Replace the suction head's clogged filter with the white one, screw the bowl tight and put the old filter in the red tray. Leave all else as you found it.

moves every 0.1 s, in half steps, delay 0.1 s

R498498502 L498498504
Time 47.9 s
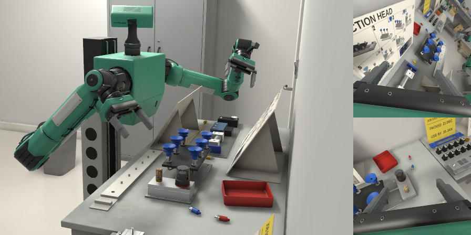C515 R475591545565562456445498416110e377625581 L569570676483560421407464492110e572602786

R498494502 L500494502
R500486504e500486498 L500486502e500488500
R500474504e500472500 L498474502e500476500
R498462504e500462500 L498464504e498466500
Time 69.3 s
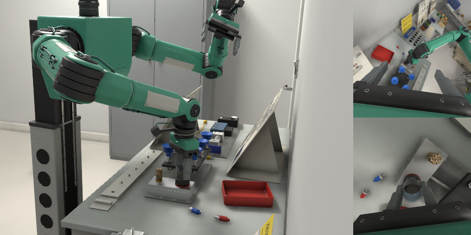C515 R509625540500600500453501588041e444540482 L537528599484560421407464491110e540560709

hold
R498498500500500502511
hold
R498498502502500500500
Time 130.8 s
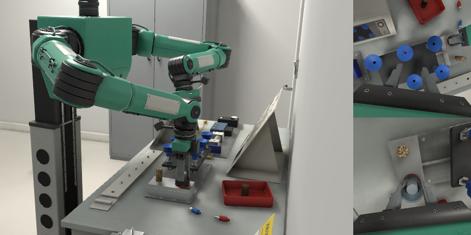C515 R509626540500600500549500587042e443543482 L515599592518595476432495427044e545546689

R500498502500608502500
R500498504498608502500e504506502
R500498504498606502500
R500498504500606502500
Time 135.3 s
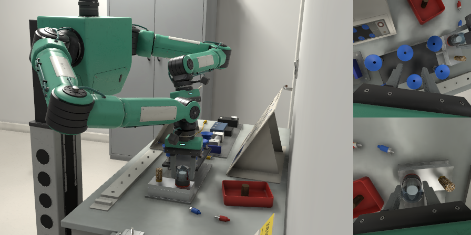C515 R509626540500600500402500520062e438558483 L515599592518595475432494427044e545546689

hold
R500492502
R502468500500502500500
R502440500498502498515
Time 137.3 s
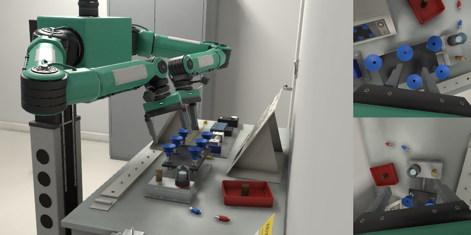C515 R501595542531595491406532509100e426546476 L515599592518595476432495427044e545546689

hold
hold
hold
hold
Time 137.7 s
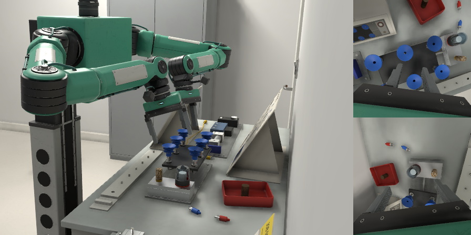C515 R501595542531595491406532509100e426546476 L515599592518595476432495427044e545546689

done
